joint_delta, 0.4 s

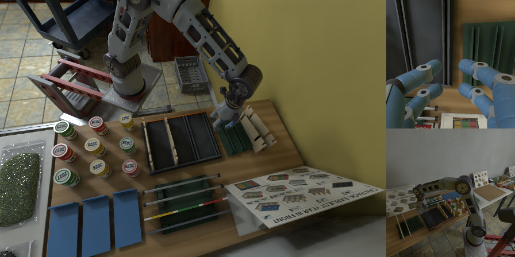R joints 14 22 93 -1 66 -52, 852 -135 948, -1 -1 -100, 78 62 -1, 21, tips 19 -19 147, 18 19 147, -18 18 146, -18 -19 146. Torso joints 261. Base. Camera 791 -529 1561, -6 47 -88, 93 34 12

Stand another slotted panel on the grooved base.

R437591354504549554501t500501500i500500500m500500500r500501500 B500500500
